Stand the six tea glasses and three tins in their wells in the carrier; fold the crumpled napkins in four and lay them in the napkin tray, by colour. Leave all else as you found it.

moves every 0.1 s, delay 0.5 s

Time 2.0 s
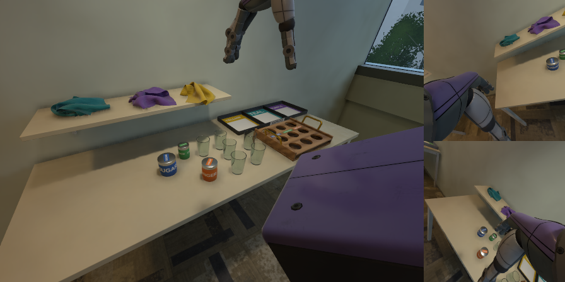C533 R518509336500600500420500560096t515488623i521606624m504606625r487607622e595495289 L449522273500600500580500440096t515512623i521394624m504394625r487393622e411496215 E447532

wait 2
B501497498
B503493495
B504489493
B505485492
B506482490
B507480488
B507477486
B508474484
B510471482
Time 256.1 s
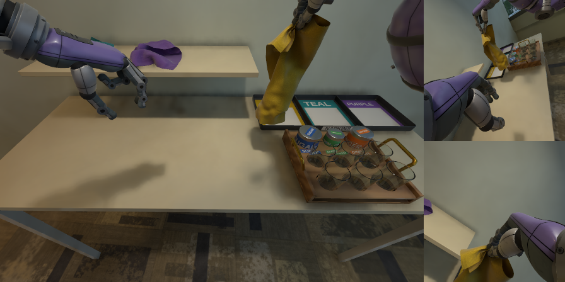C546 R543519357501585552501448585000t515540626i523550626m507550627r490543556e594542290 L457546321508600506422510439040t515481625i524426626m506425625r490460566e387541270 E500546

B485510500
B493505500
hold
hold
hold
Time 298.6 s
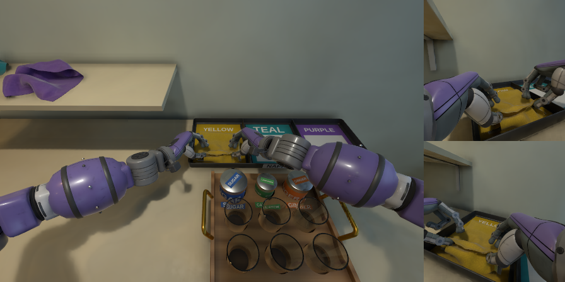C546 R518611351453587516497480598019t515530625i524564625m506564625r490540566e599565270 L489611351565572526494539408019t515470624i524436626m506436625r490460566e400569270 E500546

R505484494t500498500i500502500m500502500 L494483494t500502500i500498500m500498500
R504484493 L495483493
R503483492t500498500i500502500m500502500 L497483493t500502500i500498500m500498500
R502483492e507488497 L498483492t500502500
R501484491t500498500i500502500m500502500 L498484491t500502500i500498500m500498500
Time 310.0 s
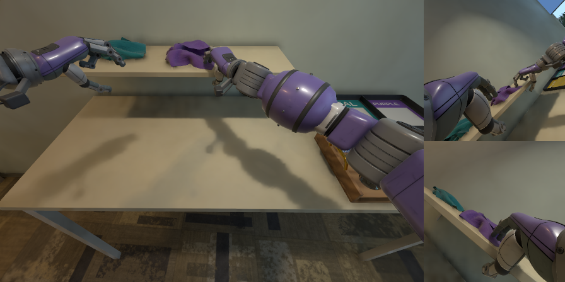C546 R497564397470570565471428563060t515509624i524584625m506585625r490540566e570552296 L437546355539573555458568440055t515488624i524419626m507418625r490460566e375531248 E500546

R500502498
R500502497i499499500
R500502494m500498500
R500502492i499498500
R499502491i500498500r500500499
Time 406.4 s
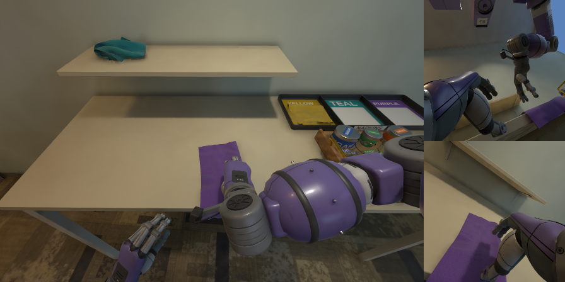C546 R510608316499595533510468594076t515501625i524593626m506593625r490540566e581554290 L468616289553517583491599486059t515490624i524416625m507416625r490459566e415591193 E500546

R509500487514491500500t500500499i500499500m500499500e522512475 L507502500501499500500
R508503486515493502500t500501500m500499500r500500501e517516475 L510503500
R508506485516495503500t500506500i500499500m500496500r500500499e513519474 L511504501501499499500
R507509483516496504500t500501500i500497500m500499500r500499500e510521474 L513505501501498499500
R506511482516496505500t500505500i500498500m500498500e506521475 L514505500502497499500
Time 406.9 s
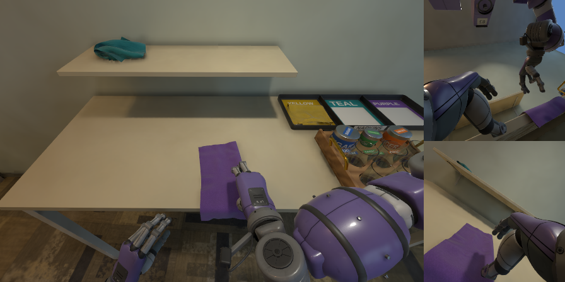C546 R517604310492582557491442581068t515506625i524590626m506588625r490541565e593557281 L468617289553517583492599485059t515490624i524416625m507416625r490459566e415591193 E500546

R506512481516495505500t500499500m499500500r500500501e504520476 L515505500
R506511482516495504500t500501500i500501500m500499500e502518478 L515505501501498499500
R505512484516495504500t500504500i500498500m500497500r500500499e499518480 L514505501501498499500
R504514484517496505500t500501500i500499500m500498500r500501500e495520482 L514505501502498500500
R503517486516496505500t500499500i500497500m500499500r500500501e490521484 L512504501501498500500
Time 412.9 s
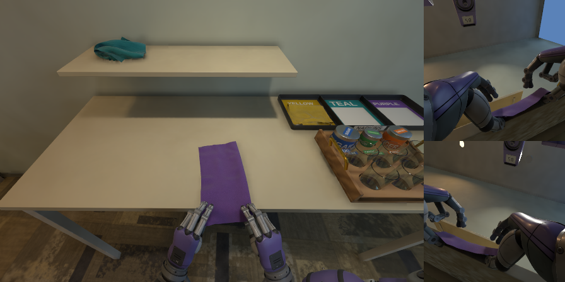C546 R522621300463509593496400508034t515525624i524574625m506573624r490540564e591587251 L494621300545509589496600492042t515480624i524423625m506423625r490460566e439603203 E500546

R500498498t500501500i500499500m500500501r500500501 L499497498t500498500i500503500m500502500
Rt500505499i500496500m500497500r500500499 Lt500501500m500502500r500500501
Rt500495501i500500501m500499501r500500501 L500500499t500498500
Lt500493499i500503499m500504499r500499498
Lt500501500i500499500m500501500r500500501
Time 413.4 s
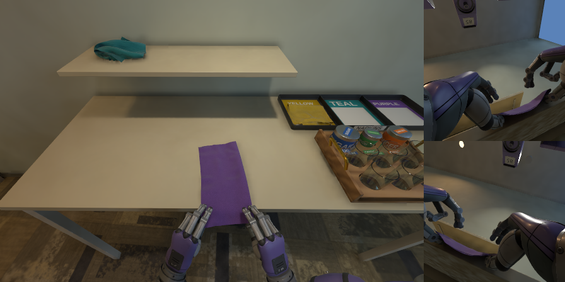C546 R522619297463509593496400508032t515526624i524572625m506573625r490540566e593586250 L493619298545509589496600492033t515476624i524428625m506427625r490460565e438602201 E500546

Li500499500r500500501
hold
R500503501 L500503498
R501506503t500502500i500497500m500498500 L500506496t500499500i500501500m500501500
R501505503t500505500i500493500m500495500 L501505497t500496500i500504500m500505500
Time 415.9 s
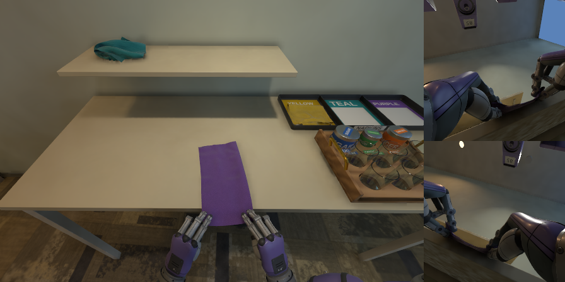C546 R522620298463509593497400508000t514537625i524547625m506550626r490540565e592587250 L493620296545509589496600492000t515463626i525451625m507450627r490460566e438601200 E500546

Lr500500497
Rr500501497 Lr500500497
R500497501499500500500 L500497501499500500500r500500497
R500491503497500500500r500501498 L500490504498500500500r500499497e495498497
R500484506496500500500r500501499 L500483507496500500500e492497495
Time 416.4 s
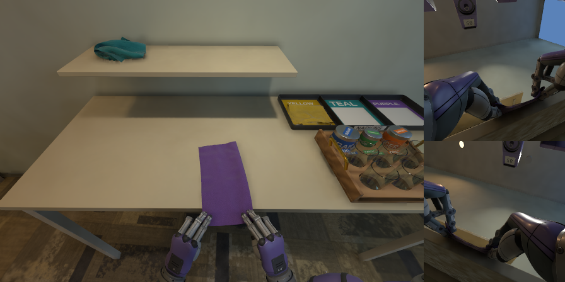C546 R522620298463509593497400508000t514537625i525547625m507549626r490540560e592587250 L493620296545509589496600492000t515463626i524452625m508451627r490460563e438601200 E500546

R500477508494500500500r500501499 L500477511494500500500r500499497e493496493
R500474510493500500500r500501499 L500474513493500500500e495496493
R500472512493500501500e517480506 L500472515492499500500r500499498e496497495
R500472513492499501500e516479506 L499472516492499500500e498499497
R499473515492499500500e515480504 L499474517492500500500r500499499
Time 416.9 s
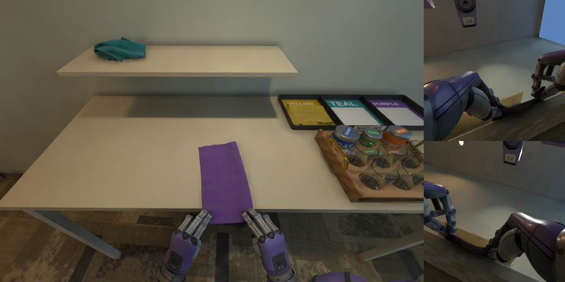C546 R522616299463512592497401512000t514537625i525547625m507549626r490542557e595584251 L494616298545512588496599488000t515463626i524452625m509451627r490459558e436601199 E500546

R499473518492500500500e513480504 L500474519491500500500
R499476520491500500500 L499475520491500500500
R500477521491500500500 L499476520492500500500
R500477521492500500500 L498477520492500500500
R500476522492500500500 L498476521491500500500
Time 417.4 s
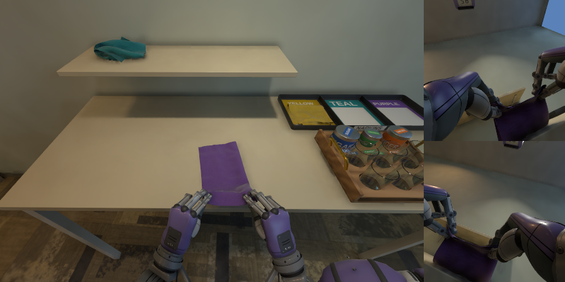C546 R522604305463525589497403525000t514537625i525547625m507549626r490543556e602575253 L493603305545524586496597475000t515463626i524452625m509451627r490458556e434600197 E500546

R499476522491500500500 L499477522491500500500
R498477521491500501500 L499478522491500500500
R499476521491500501500e504482510 L498477521491500501500
R499475522491500500500e503481512 L498476522491499501500
R499476521492500500500e502482511 L498476522491499500500
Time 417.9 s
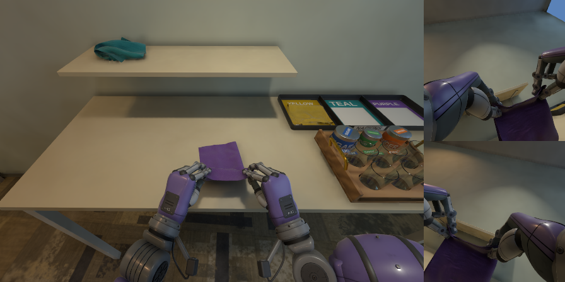C546 R522591316463539584497409541000t514537625i525547625m507549626r490543556e608566255 L493591316545538581495591459000t515463626i524452625m509451627r490457555e436602202 E500546

R498476520492500500500 L499476520492500500500e505502540
R498475519492500500500 L498475519492500500500e492499545
R497475518492500500500 L497475519492500500500e486495549
R497476518492500500500 L497475518493500500500e482491550
R497474518492500500500 L497474517493500501500e479486552
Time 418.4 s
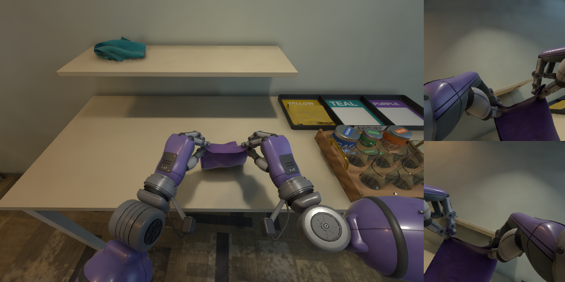C546 R521578328463553576497417556000t514537625i525547625m507549626r490543556e611556259 L492578328544552573495583444000t515463626i524452625m509451627r490457555e444606216 E500546

R497474518492500500500 L497473518492500501500e480482552
R498475518493500500500 L497474518492500500500e489480547
R498474518493500500500 L497474518493500500500
R498473517492501500500 L497474518493500500500e498477541
R498473517492501500500 L497473517492500500500e491471542
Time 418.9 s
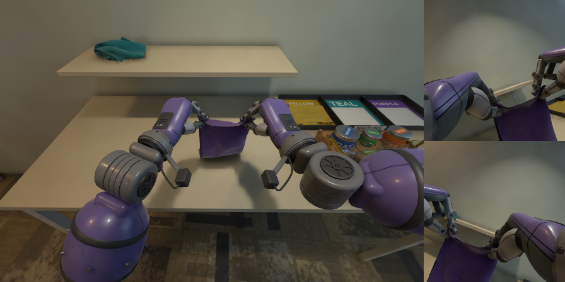C546 R519565338462563568497426568000t514537625i525547625m507549626r490543556e610546266 L491565338545562565495574433000t515463626i524452625m509451627r490457555e440604240 E500546

R497473515494500500500 L496473515493500500500e492471537
R497471513496500500500 L496472514496500500500
R498471512497500500500 L497471512497500500500
R498471511498500500500 L498470510
R498472509498500500500 L497471510499500500500
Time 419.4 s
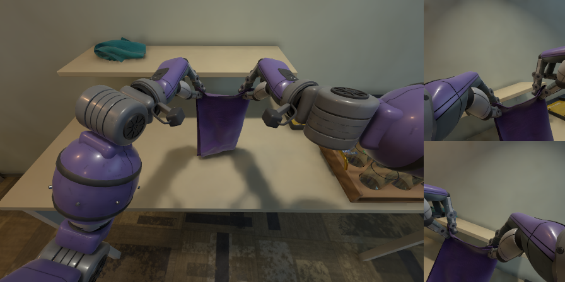C546 R518550348463573557498438578000t514537625i525547625m507549626r490543556e607532274 L489550349544572554495562422000t515463626i524452625m509451627r490457555e434590270 E500546

R497472508e494482505 L497473509499500500500
R497472508499500500500e493481505 L498473508499500500500
R498476507 L498476507499500500500
R498480507499500501500 L498479506499500500500
R498486505 L498486505e496484508
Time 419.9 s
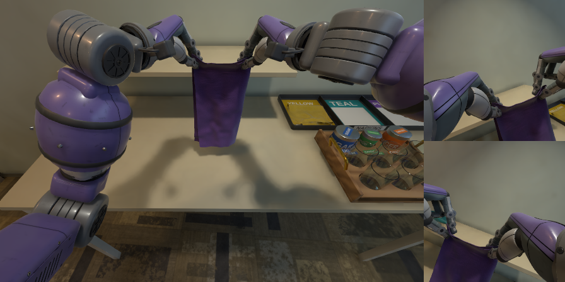C546 R516535354463576552498443582000t514537625i525547625m507549626r490543556e604523278 L487534355544575550495558418000t515463626i524452625m509451627r490457555e435577285 E500546

R499490503499500500500 L499490503e494487505
R500495501 L499495501
R500499500 L500499500500500500500
hold
hold
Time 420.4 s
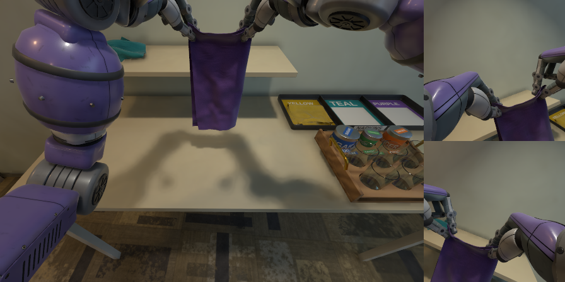C546 R515523358462577551498444583000t514537625i525547625m507549626r490543556e600516280 L486522359544576548495556417000t515463626i524452625m509451627r490457555e435566292 E500546

hold
hold
Le488494501
Le471485500
Le463478498
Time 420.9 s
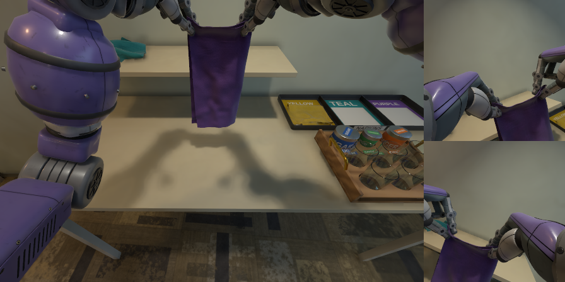C546 R515522358462578550498445583000t514537625i525547625m507549626r490543556e600515280 L486521359544576548495556417000t515463626i524452625m509451627r490457555e434564293 E500546

Le463475496
L500500500e466473496
Le469472495
Le472470494
Le475468493
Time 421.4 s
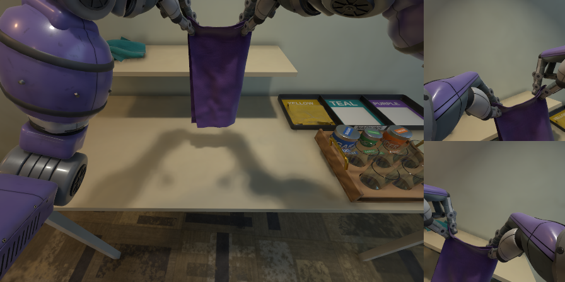C546 R515521358462578550498445583000t514537625i525547625m507549626r490543556e600515280 L486521359544576548495556417000t515463626i524452625m509450627r490457555e428561293 E500546

Le482476494
hold
hold
hold
hold
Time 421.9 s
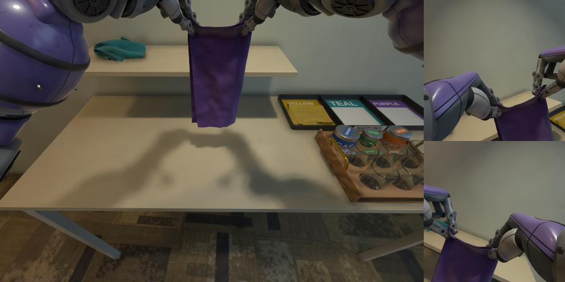C546 R515521358462578550498445583000t514537625i525547625m507549626r490543556e600515280 L486521359544576548495556417000t515463626i524452625m509450627r490457555e408543290 E500546

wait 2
B500499500
B500497500
B501495500
B501494500
B501492500
B501490500
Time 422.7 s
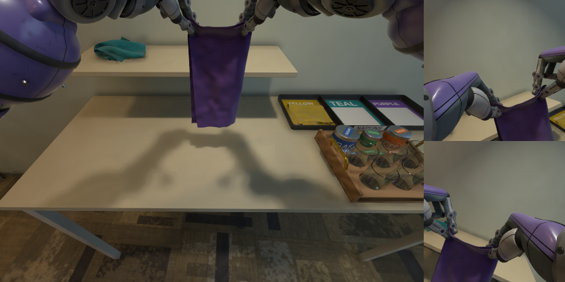C546 R515521358462578550498445583000t514537625i525547625m507549626r490543556e600515280 L486521359544576548495556417000t515463626i524452625m509450627r490457555e406541289 E500546

B501489500
B501487500
B502485500
B502484500
B502482500
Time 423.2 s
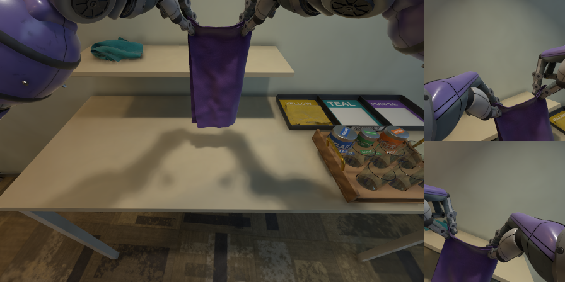C546 R515521358462578550498445583000t514537625i525547625m507549626r490543556e600515280 L486521359544576548495556417000t515463626i524452625m509450627r490457555e406541289 E500546

L500500500 B502480500
B502479500
B502478500
B502477500
B503475500
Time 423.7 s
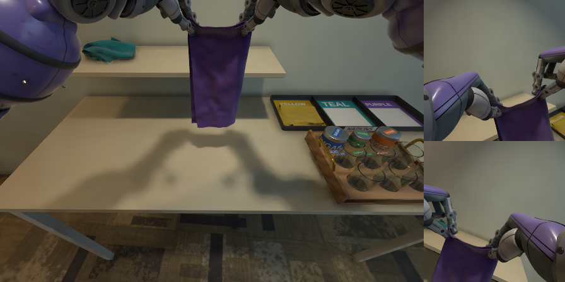C546 R515521358462578550498445583000t514537625i525547625m507549626r490543556e599515280 L486521359544576548495556417000t515463626i524452625m509450627r490457555e405541289 E500546

B503473500
B503472500
B503471500
B503470500
B503469500
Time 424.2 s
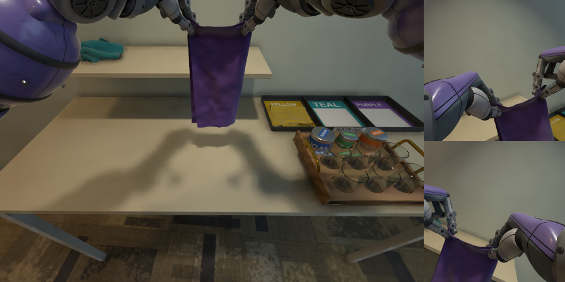C546 R515521358462578550498445583000t514537625i525547625m507549626r490543556e601515280 L486521359544576548495556417000t515463626i524452625m509450627r490457555e406541289 E500546

B504467500
B504467500
B504466500
B504465500
B504464500
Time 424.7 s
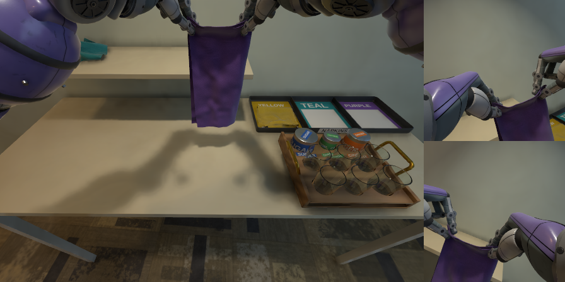C546 R515521358462578550498445583000t514537625i525547625m507549626r490543556e600515280 L486521359544576548495556417000t515463626i524452625m509450627r490457555e406541289 E500546

B504463500
B504463500
B504461500
B504461500
B504460500
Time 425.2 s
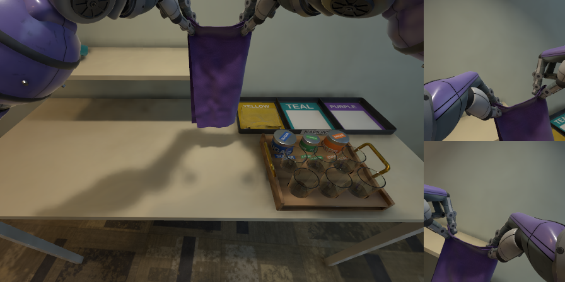C546 R515521358462578550498445583000t514537625i525547625m507549626r490543556e598515280 L486521359544576548495556417000t515463626i524452625m509450627r490457555e404541289 E500546

B504460500
B504460500
B504460500
B505459500
B505460500
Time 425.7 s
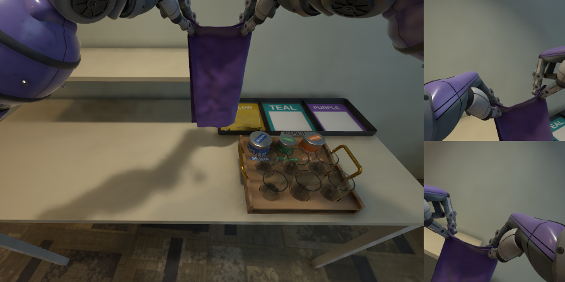C546 R515521358462578550498445583000t514537625i525547625m507549626r490543556e598515280 L486521359544576548495556417000t515463626i524452625m509450627r490457555e404541289 E500546

B504460500
B504459500
B504460500
B504460500
B505459500
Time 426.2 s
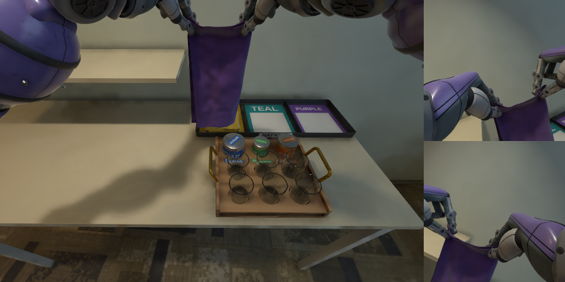C546 R515521358462578550498445583000t514537625i525547625m507549626r490543556e600515280 L486521359544576548495556417000t515463626i524452625m509450627r490457555e406541289 E500546

B505461500
B504460500
B504460500
B504461500
B504462500
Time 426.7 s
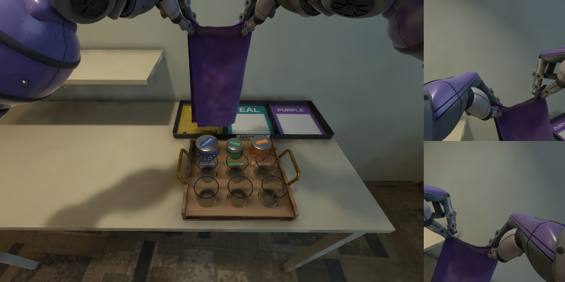C546 R515521358462578550498445583000t514537625i525547625m507549626r490543556e600515280 L486521359544576548495556417000t515463626i524452625m509451627r490457555e406541289 E500546

B504462500
B504464500
B504465500
B504466500
B504465500
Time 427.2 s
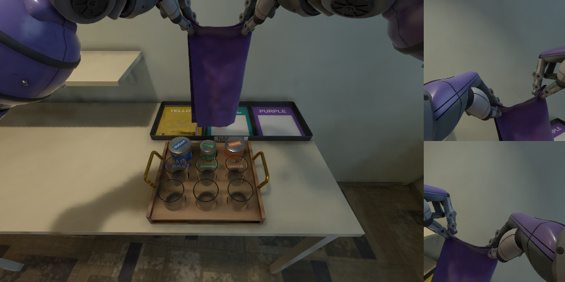C546 R515521358462578550498445583000t514537625i525547625m507549626r490543556e598515280 L486521359544576548495556417000t515463626i524452625m509450627r490457555e403541289 E500546

B503466500
B503467500
B503469500
B503470500
B503472500
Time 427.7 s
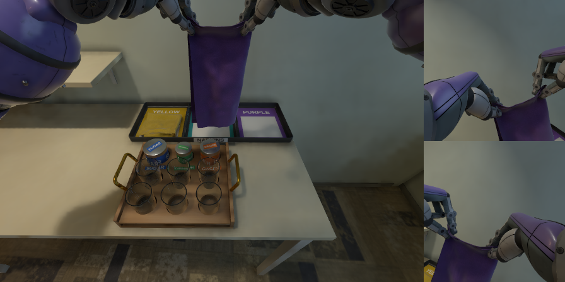C546 R515521358462578550498445583000t514537625i525547625m507549626r490543556e598515280 L486521359544576548495556417000t515463626i524452625m509450627r490457555e404541289 E500546

B503473500
B503474500
B503475500
B503477500
B502479500
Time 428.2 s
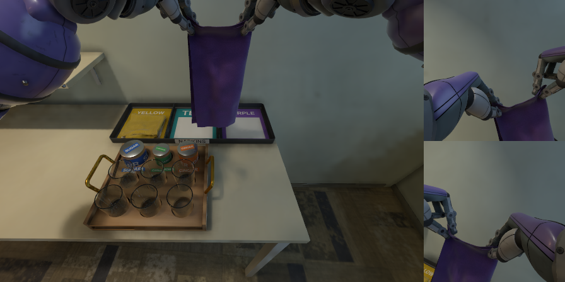C546 R515521358462578550498445583000t514537625i525547625m507549626r490543556e600515280 L486521359544576548495556417000t515463626i524452625m509450627r490457555e406541289 E500546

B502480500
B502481500
B502483500
B502485500
B501486500
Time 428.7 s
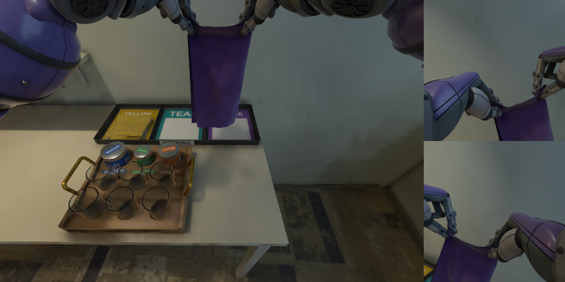C546 R515521358462578550498445583000t514537625i525547625m507549626r490543556e599515280 L486521359544576548495556417000t515463626i524452625m509450627r490457555e404541289 E500546

B501488500
B501490500
B501491500
B501493500
B501495500
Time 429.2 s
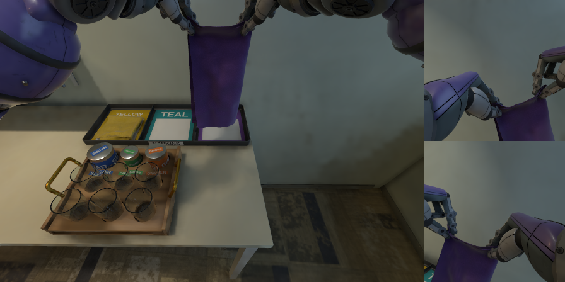C546 R515521358462578550498445583000t514537625i525547625m507549626r490543556e600515280 L486521359544576548495556417000t515463626i524452625m509450627r490457555e406541289 E500546

B500496500
hold
hold
hold
hold
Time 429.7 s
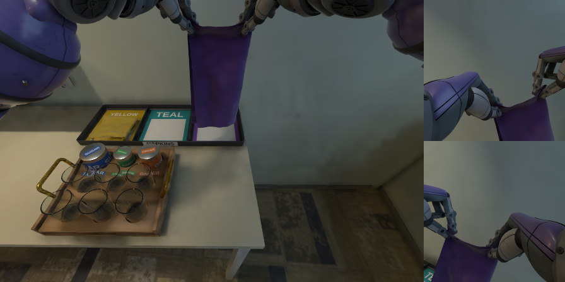C546 R515521358462578550498445583000t514537625i525547625m507549626r490543556e600515280 L486521359544576548495556417000t515463626i524452625m509450627r490457555e405541289 E500546

hold
hold
hold
hold
hold
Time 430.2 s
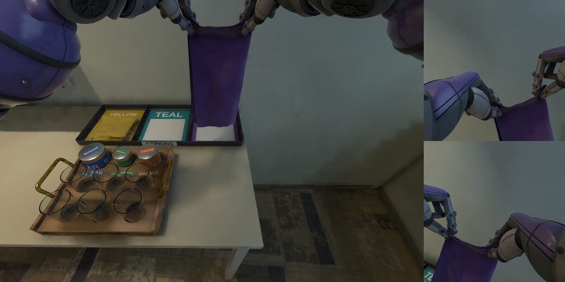C546 R515521358462578550498445583000t514537625i525547625m507549626r490543556e600515280 L486521359544576548495556417000t515463626i524452625m509450627r490457555e406541289 E500546

hold
R501506501 L500506501
R501512503 L500512503
R501518506 L501518505
R501521507 L501522506
R502525507 L501524507
R502525507 L501525507
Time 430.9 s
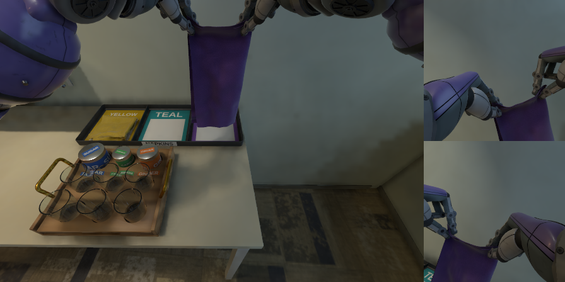C546 R515521358462578550498445583000t514537625i525547625m507549626r490543556e600515280 L486521359544576548495556417000t515463626i524452625m509450627r490457555e406541289 E500546

R501524507e500509501 L502525507
R501524507 L502525507
R501524508 L502525508
R501524510 L502524511
R501522514 L501521514e504506500
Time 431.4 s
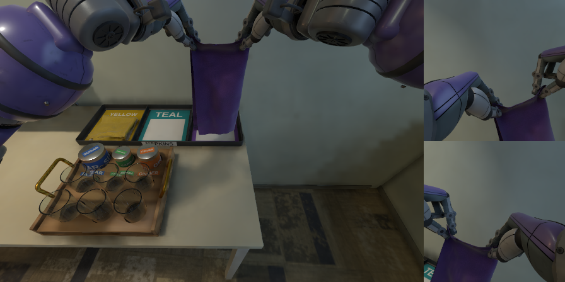C546 R516531361462578550498445583000t514537625i525547625m507549626r490543556e600521281 L487531362544576548495556417000t515463626i524452625m509450627r490457555e406547287 E500546

R501520517 L500518517
R500517519 L499517520
R500515520501501500500 L500517520
R500516521 L500516520
R501516520501500500500 L500516520501500500500
